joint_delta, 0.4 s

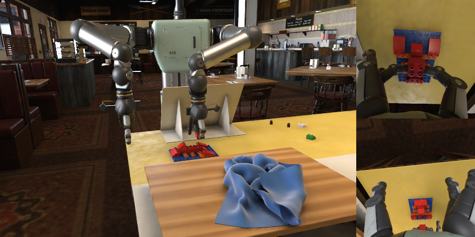R joints 99 44 -116 94 -70 5 -45, 549 -289 122, 0 0 -100, -100 -8 0, 126, tips 0 -76 145, 23 102 129, 0 73 147, -23 102 129. L joints 89 8 -109 85 -71 0 -9, 511 6 76, 0 1 -100, 100 7 0, 26, tips 0 23 128, 23 -87 141, 0 -20 130, -23 -78 145. Torso joints 744. Base. Camera 1564 -204 450, -96 11 -26, 12 99 -3

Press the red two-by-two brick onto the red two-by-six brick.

R495498498497505497499500t500501500i500500500m500500500r500500500 L479427480413522511505485t500491496i500500500m500514494r500500500 T506 B500500500
